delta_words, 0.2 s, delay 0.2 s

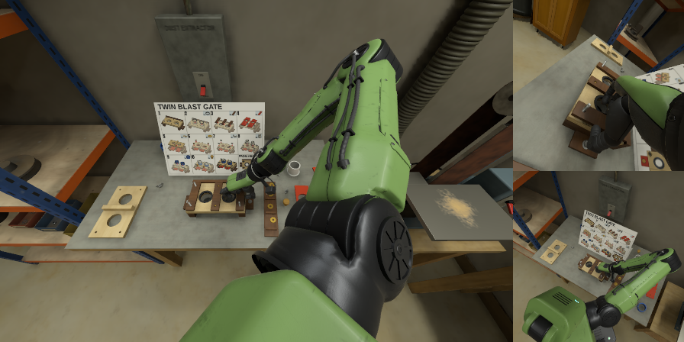R -64 562 318, -2 100 -2, -100 -2 4, 29, tips 16 17 107, 16 78 107, 6 44 74, -10 40 66. Base. Head -49 52. Camera 620, 0 78 62, 100 0 0

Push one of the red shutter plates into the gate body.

R left 1 up 49 tipaway 0 open 1t500500500i500499500m500500500r500500499 B500500500
